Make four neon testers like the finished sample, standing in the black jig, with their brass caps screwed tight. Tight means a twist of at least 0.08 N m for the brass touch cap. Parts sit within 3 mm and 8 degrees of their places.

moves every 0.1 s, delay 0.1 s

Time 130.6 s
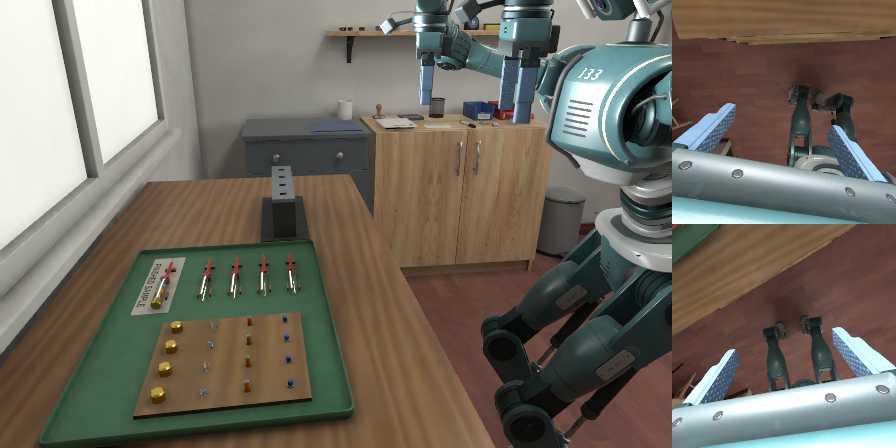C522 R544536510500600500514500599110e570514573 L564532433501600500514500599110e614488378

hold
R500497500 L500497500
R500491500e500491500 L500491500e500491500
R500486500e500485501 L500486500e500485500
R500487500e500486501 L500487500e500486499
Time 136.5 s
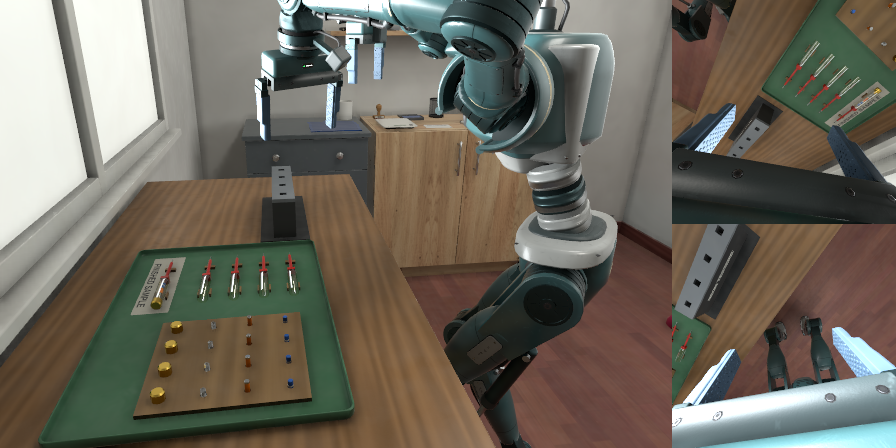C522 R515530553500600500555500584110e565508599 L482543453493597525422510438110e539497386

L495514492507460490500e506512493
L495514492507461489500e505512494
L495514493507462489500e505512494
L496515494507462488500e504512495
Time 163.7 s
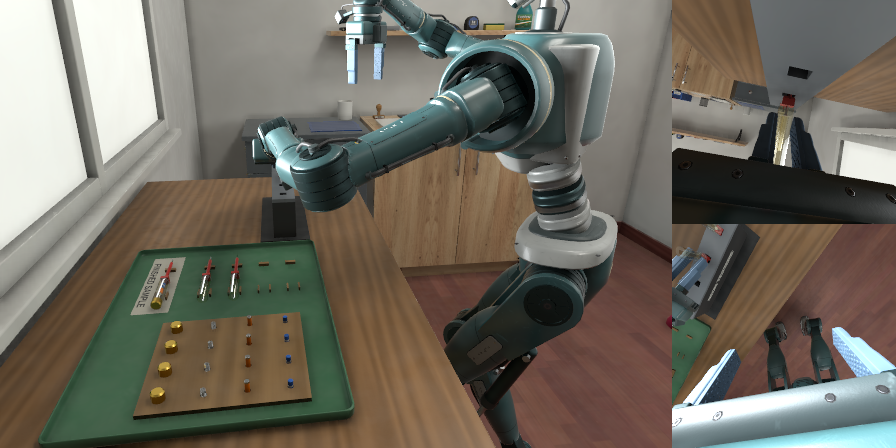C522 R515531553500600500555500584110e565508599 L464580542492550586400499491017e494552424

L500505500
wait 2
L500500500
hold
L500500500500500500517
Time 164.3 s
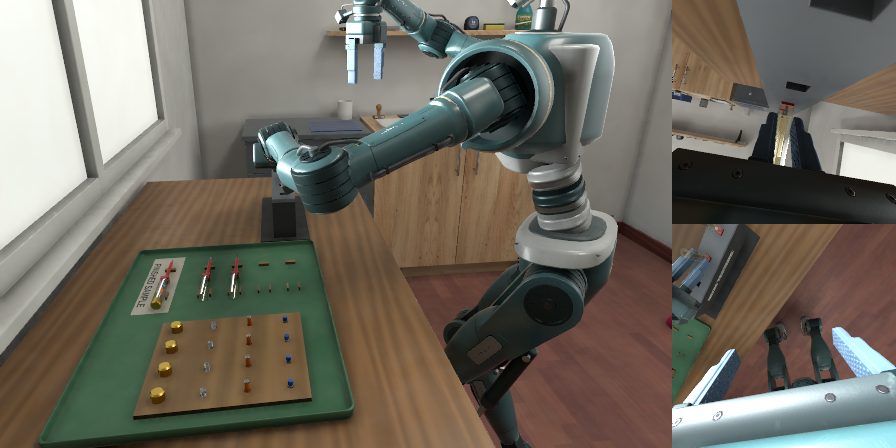C522 R515530553500600500555500584110e565508599 L464581543492550586400499491017e494553424

hold
hold
hold
hold
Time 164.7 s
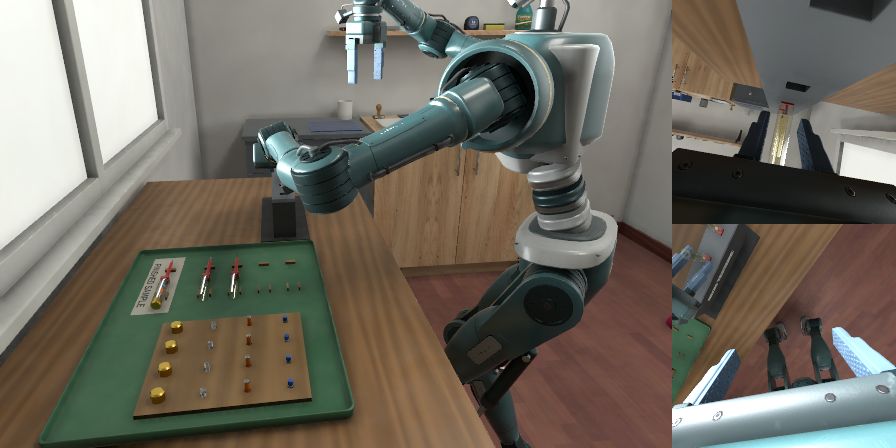C522 R515530553500600500555500584110e565508599 L464581543492550586400499491034e494553424

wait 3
L500500499
L501498494
L501495486500499500500
L501493476498496500500
L500492470496492499500
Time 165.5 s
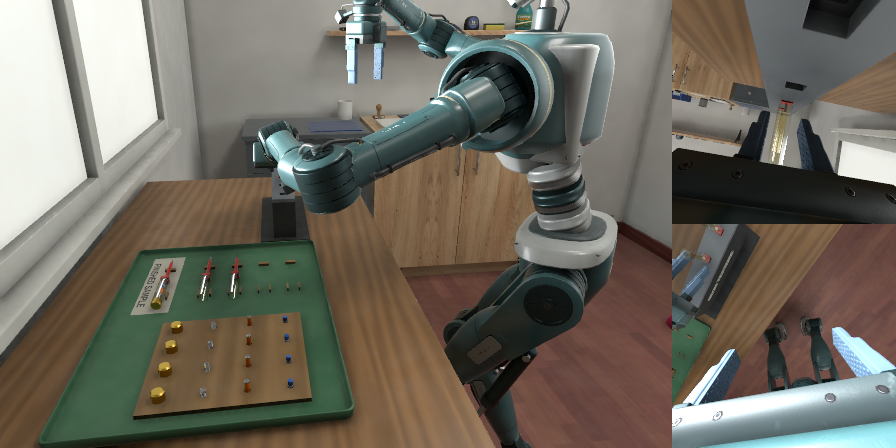C522 R515531553500600500555500584110e565508599 L464579536490551585401499489034e496550418

L499494470492485498500
L499497473489479497500
L497498474489476497500
L496499474490475496500
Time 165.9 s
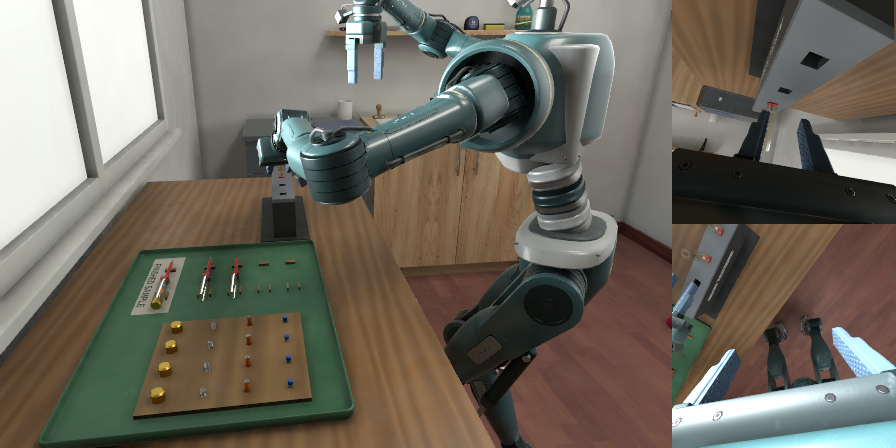C522 R515530553500600500555500584110e565508599 L464577524469563571408499461034e499544411

L497499472490474494500
L498499471490474492500
L499500471490475492500
L500500471491475491500
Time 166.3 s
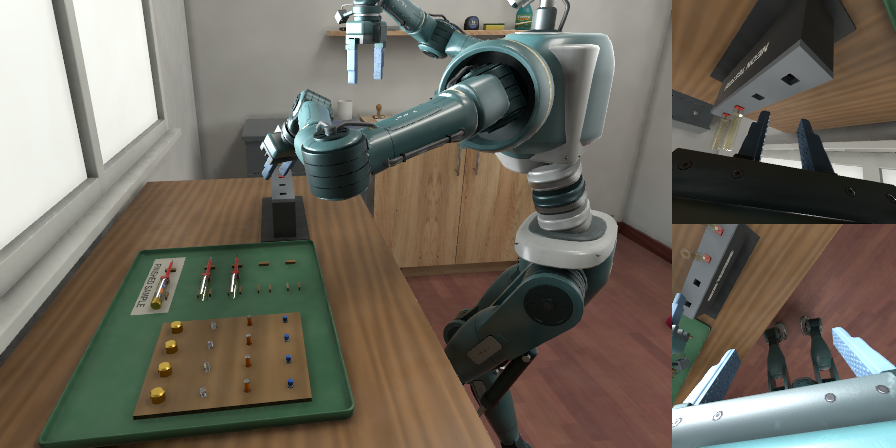C522 R515530553500600500555500584110e565508599 L462577511454576545429499429034e498543411

L501499472492475490500
L501499471493475489500
L501499472494475488500
L501499473495475488500
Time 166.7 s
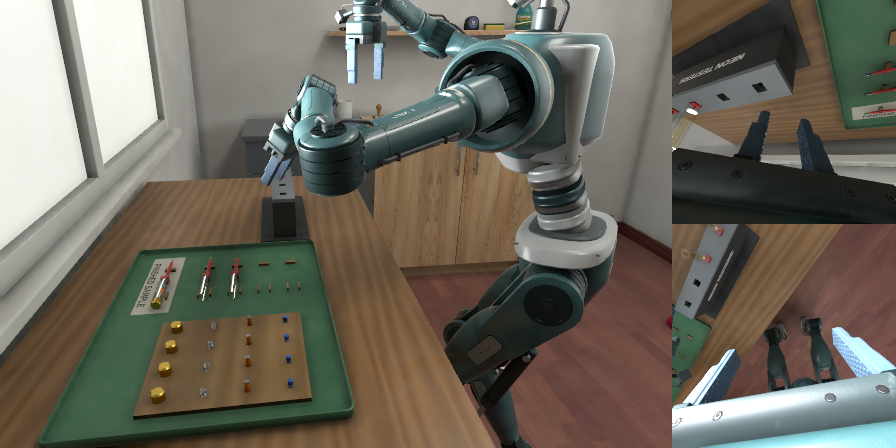C522 R515530553500600500555500584110e565508599 L463577498454587519461500408034e497542413

L501500474496475488500
L501502473497475487500
L501503474498476487500e501495496
L501503475500476488500
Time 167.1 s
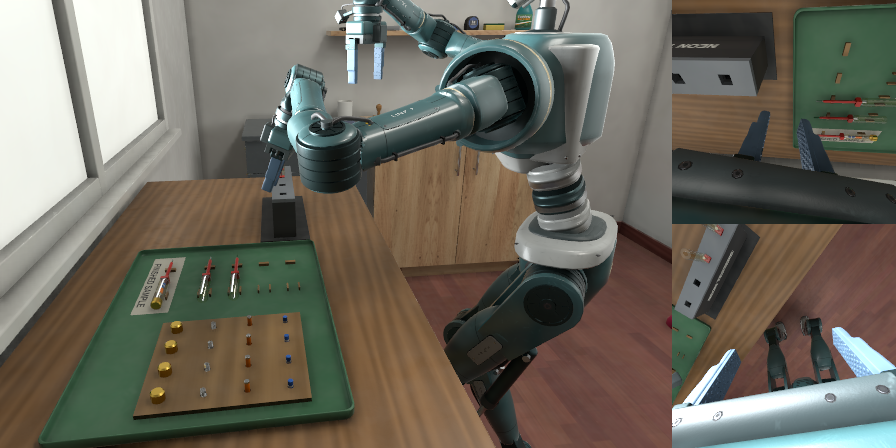C522 R515530553500600500555500584110e565508599 L463577486468595501498500400034e496540413

L500504477501475488500
L500505477502475488500
L498505477503475488500
L497505478504476488500
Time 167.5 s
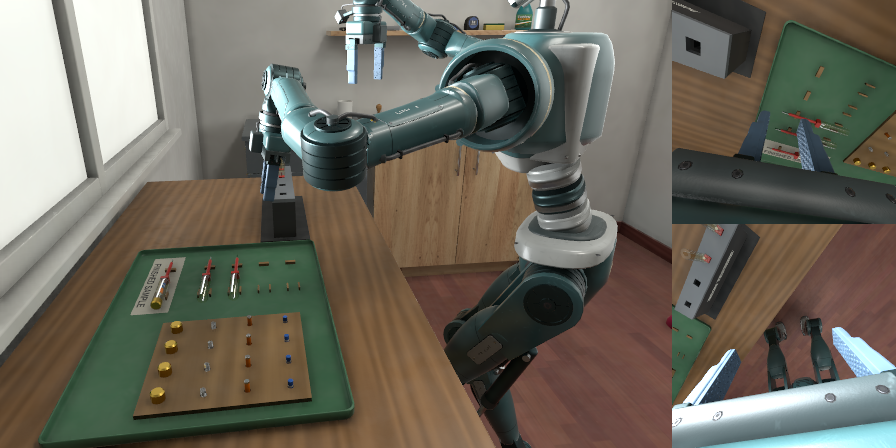C522 R515531553500600500555500584110e565508599 L463579475487599495536500407034e499539410

L497506479505476489500
L496507480506475490500
L495508480507475491500
L494508481508475491500
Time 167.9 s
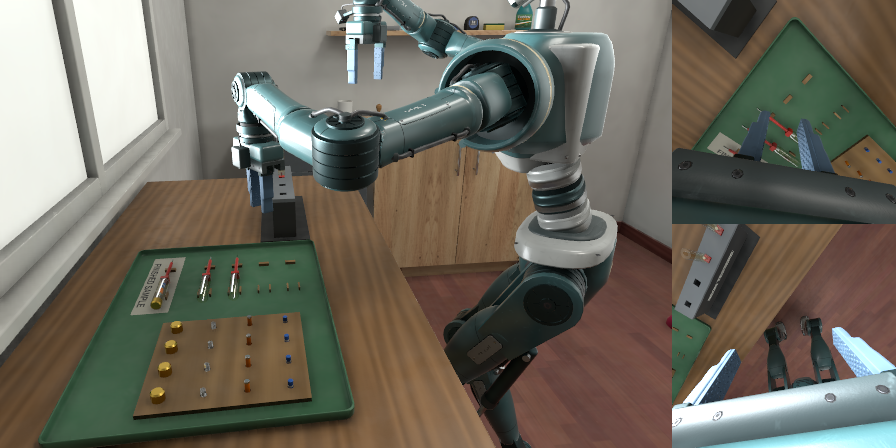C522 R515530553500600500555500584110e565508599 L462582466503600503568500426034e503537404

L494508481509476492500
L493508481510476493500
L492508481511475494500
L491509481511475495500
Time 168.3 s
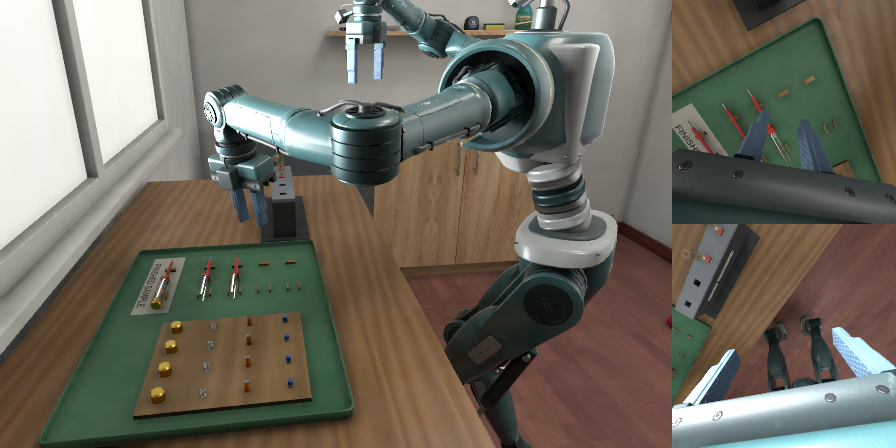C522 R515530553500600500555500584110e565508599 L459586458510597520590500456034e509533397

L491509482511475496500
L491508483512476497500
L491507484511477499500
L492507485510478500500
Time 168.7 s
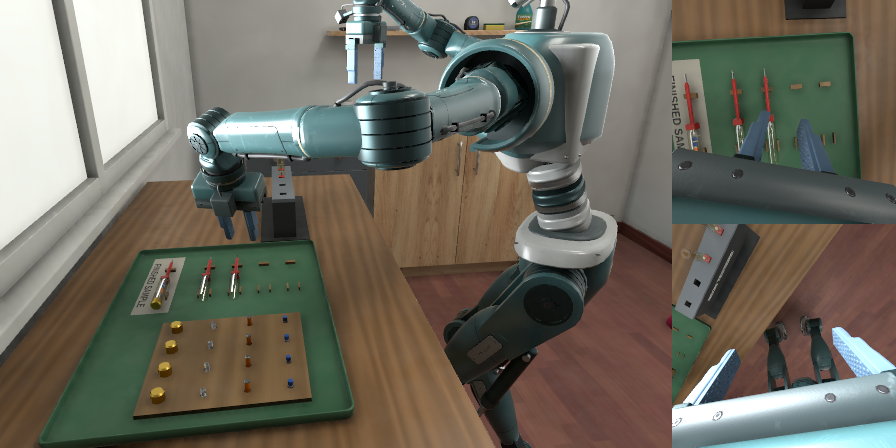C522 R515530553500600500555500584110e565508599 L455590451503592540600500492034e517525391

L493508489509482500500
L494509492508486500500
L496513493504492500500
L497515494501497500500
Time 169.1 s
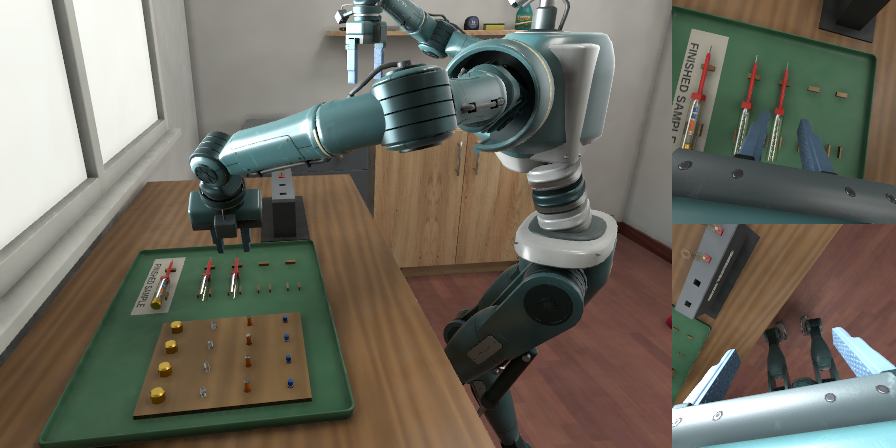C522 R515530553500600500555500584110e565508599 L452594446493587549599500514034e520521388

L499512497
L500507499
hold
hold
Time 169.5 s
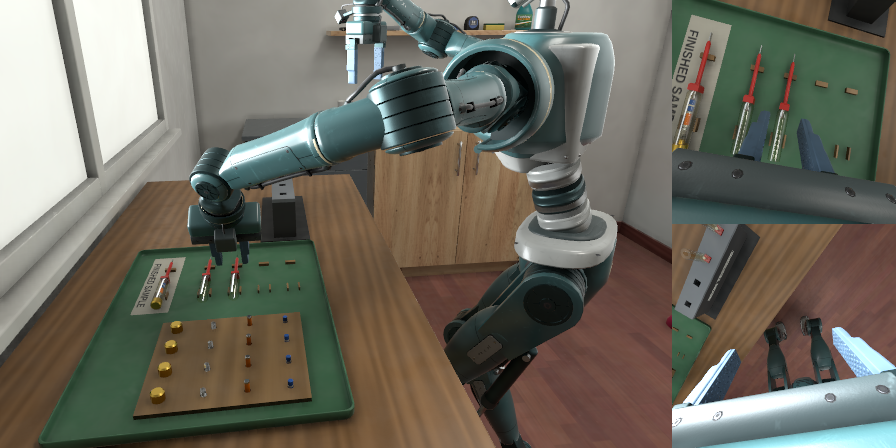C522 R515530553500600500555500584110e565508599 L452597446493587549599500514034e520522389

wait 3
L500505500
L500512500
L500518499
L501519499500500501500
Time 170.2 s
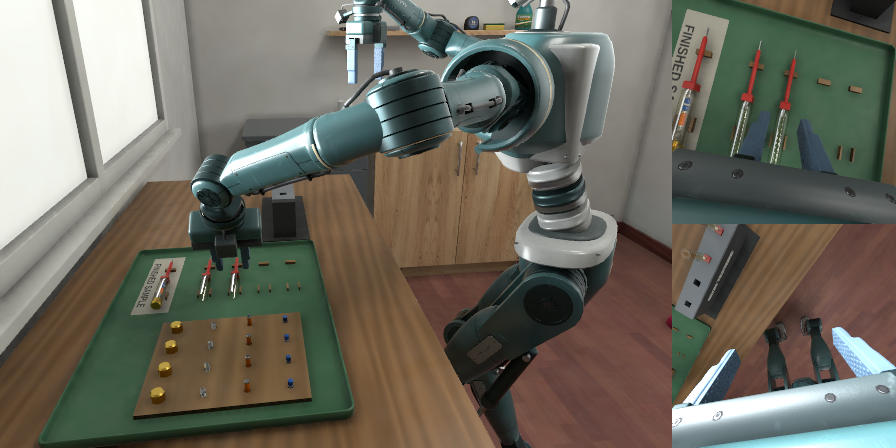C522 R515530553500600500555500584110e565508599 L452602445493587549599500514034e519524389

L501517499
L501513499
L500508500
L500505500500500500466
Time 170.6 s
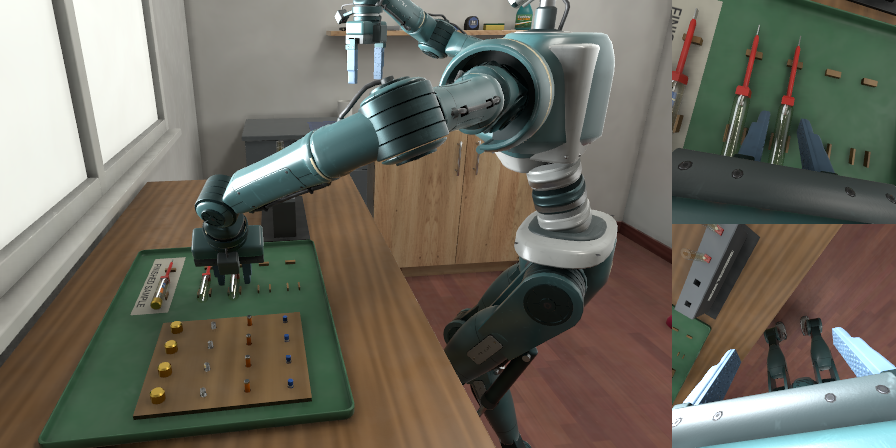C522 R515530553500600500555500584110e565508599 L452608445493587549599500514034e518525390

hold
hold
hold
hold
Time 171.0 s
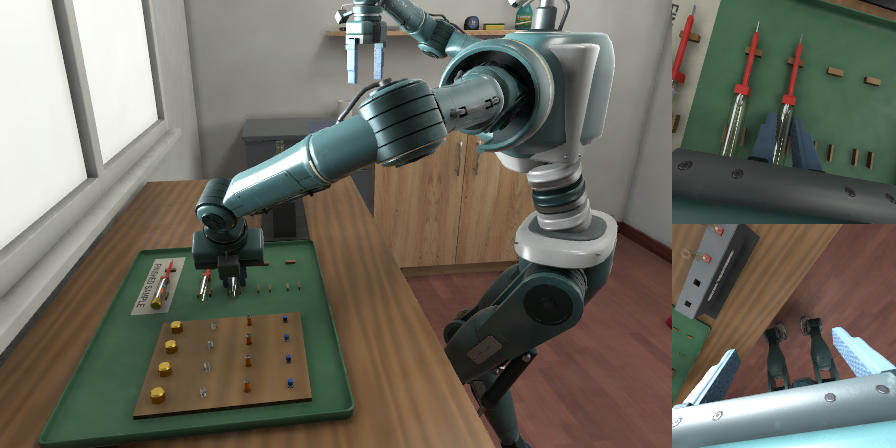C522 R515530553500600500555500584110e565508599 L452608445493587549599500514017e517526390

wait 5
L500499500
L500493500
L500485501
L501476504498503500500
L502470506496508499500
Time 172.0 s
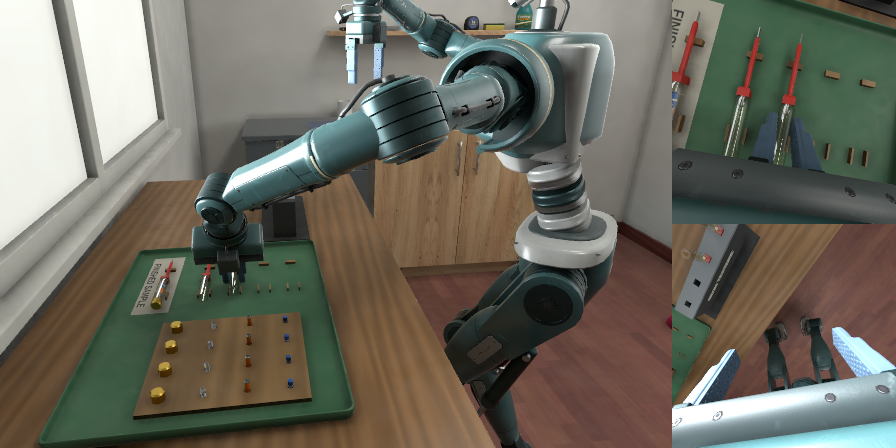C522 R515530553500600500555500584110e565508599 L452604445493587549599500514017e519524389

L503472508492516499500
L505478510489522500500
L505480511488525501500
L505480512488526502500
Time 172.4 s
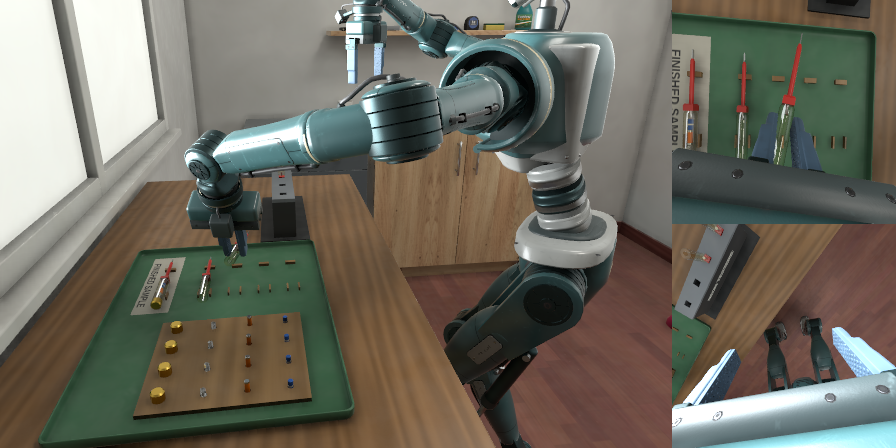C522 R515531553500600500555500584110e565508599 L454592449504593537599500488017e515528392

L505480513488526504500
L504481513488525505500
L503481513489525506500e484509515
L502481512490525506500e485505515
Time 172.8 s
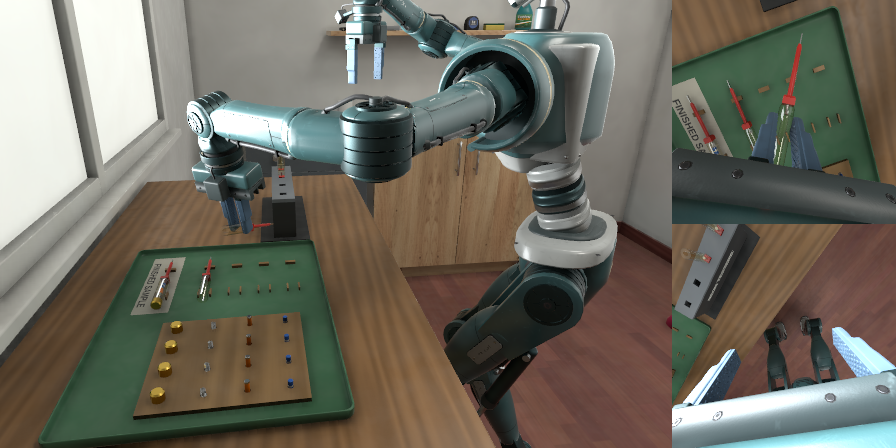C522 R515530553500600500555500584110e565508599 L456583455509598517587501450017e508533398

L501480512490525507500
L501481513491525509500
L500481514492525510500
L500481514493525510500
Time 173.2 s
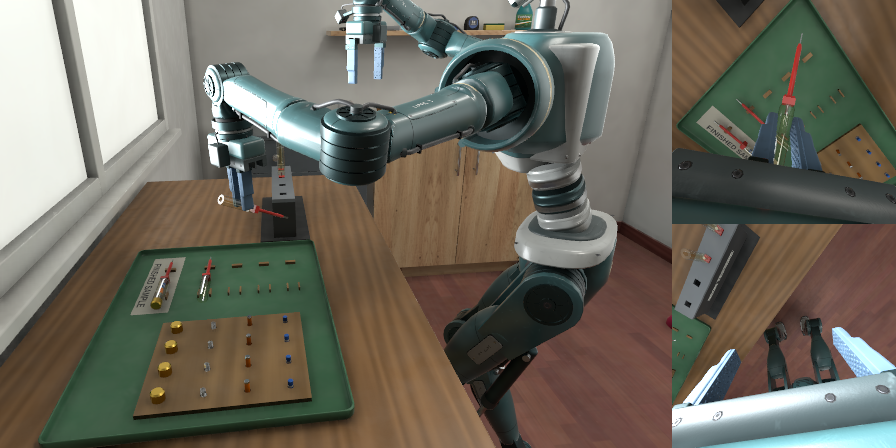C522 R515531553500600500555500584110e565508599 L456575460500600500562500421017e503535404

L500482515494525510500
L500484516495525511500
L499485518497525512500
L498486519498525512500
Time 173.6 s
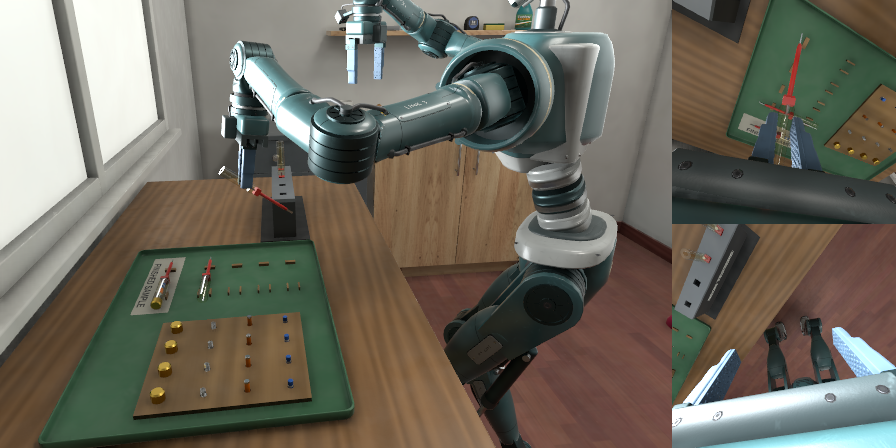C522 R515531553500600500555500584110e565508599 L455567467482598495527500404017e500535407

L499488520499525512500
L499488522500525512500
L499489523502525512500
L500490524503525512500
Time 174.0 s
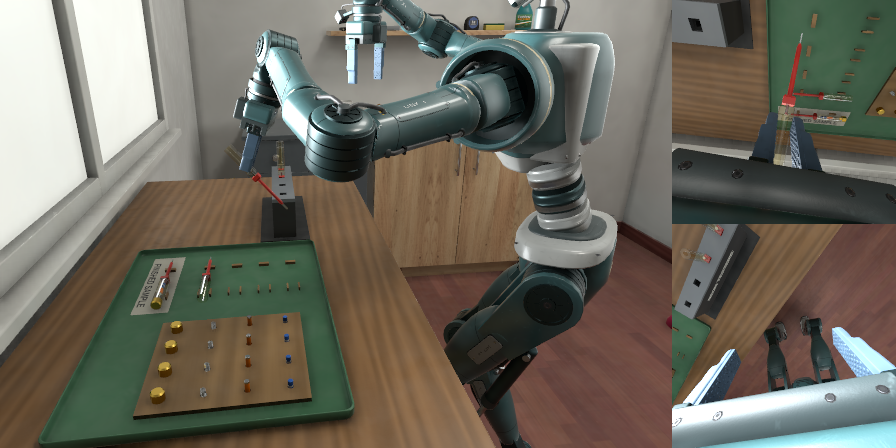C522 R515530553500600500555500584110e565508599 L455561476464593504489500401017e500535407

L500492525504525512500
L501493526505525512500
L502495526506525511500
L503496527507526510500
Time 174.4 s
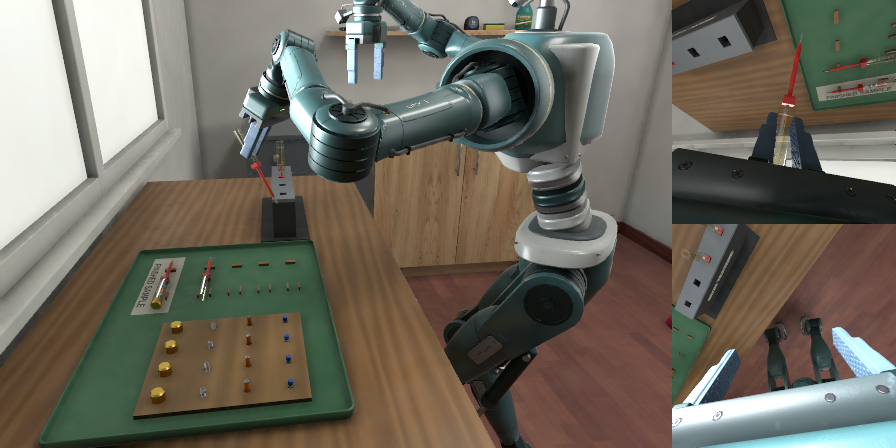C522 R515531553500600500555500584110e565508599 L455558488453584526452500412017e502534405

L503497528508525510500
L504497529509525509500
L504497529510525508500
L504498529510525507500
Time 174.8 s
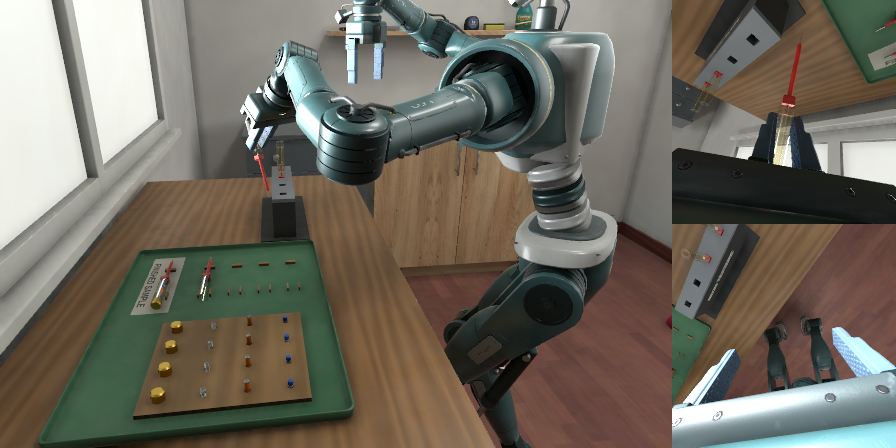C522 R515530553500600500555500584110e565508599 L457556501457573553422500437017e504535402

L505499529511525506500
L506498528512525505500
L506498527512525504500e494508509
L505499526511523503500
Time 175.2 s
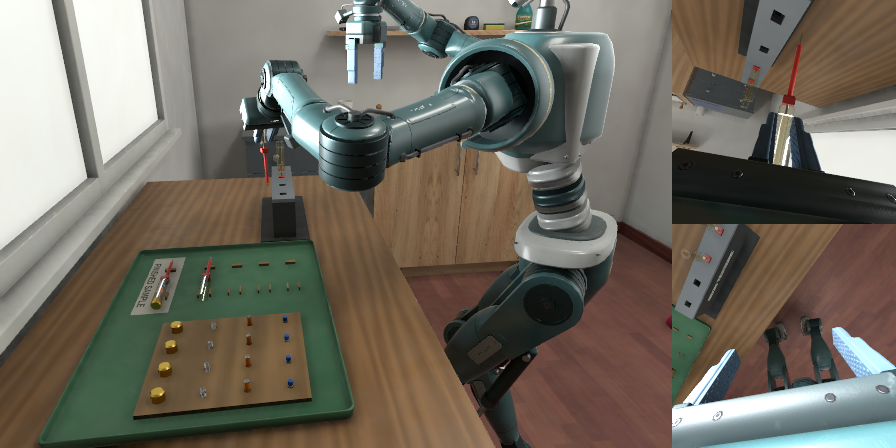C522 R515530553500600500555500584110e565508599 L459555513476559577404500471017e503538404

L504499524508517502500
L503499519505510501500
L502499512
L501500506
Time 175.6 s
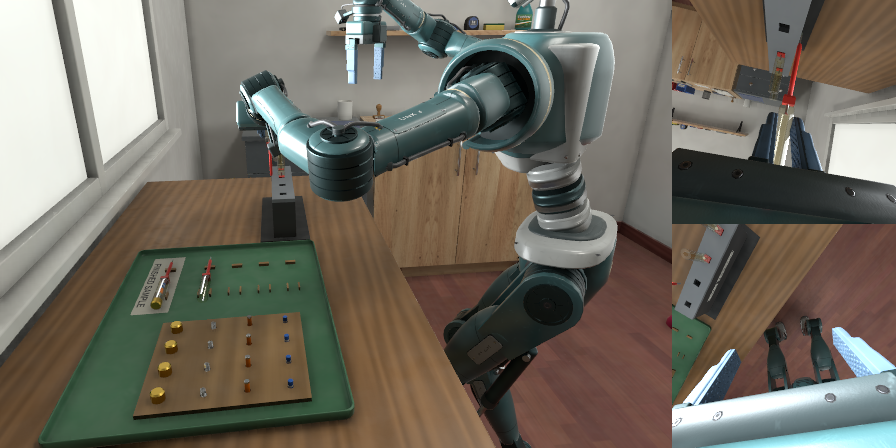C522 R515531553500600500555500584110e565508599 L461555523493549587400500492017e499543410

hold
L500500501
hold
hold
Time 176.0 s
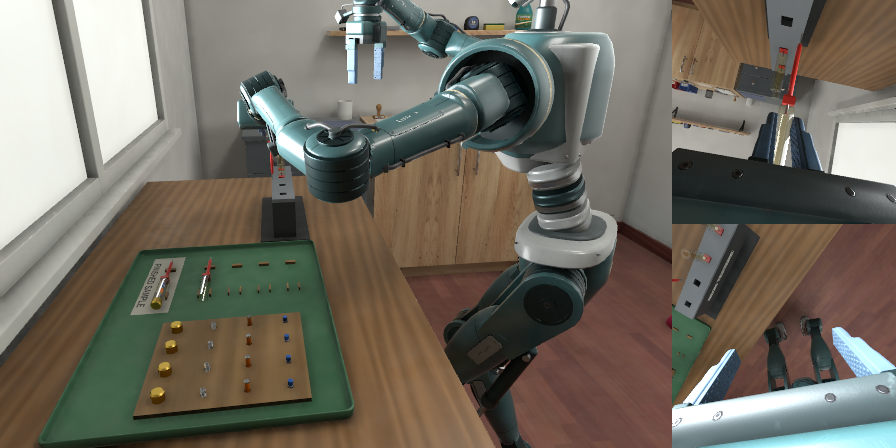C522 R515530553500600500555500584110e565508599 L461555524493549587400499492017e499543411

hold
L506502502
L511505505499501500500
L512509506
L510511505
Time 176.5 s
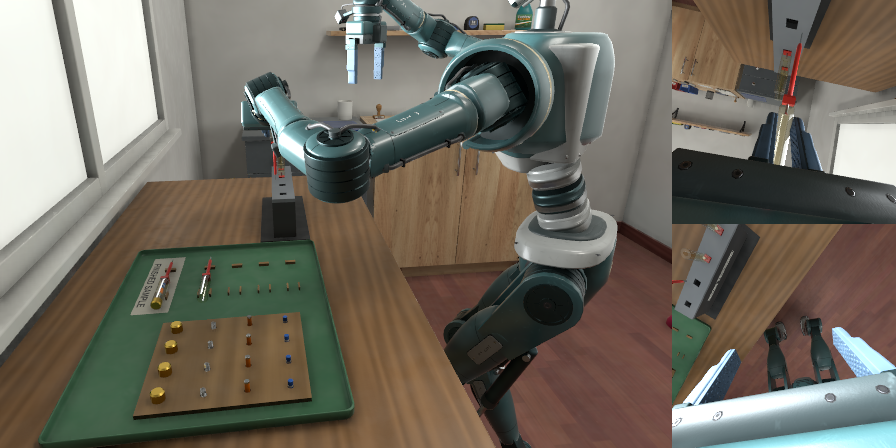C522 R515530553500600500555500584110e565508599 L464556526493550586400499493017e499544411

L505511502
L502510500
L500507500
L500505500
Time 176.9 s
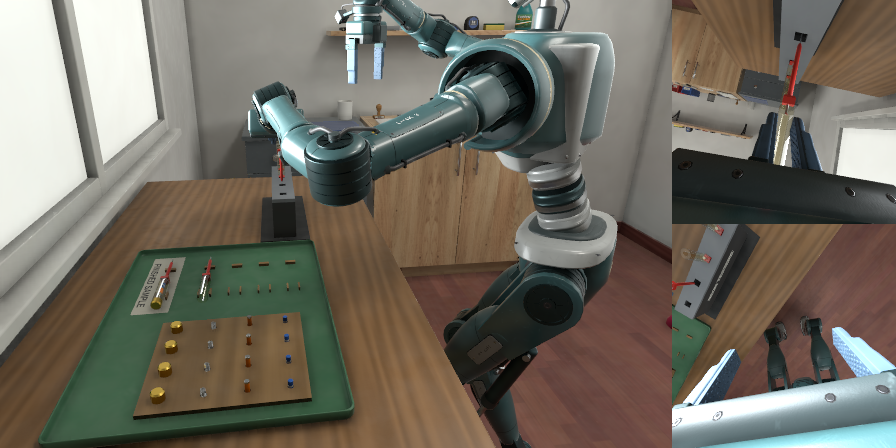C522 R515530553500600500555500584110e565508599 L466561526494550586400499493017e499545411

hold
hold
hold
L500506500
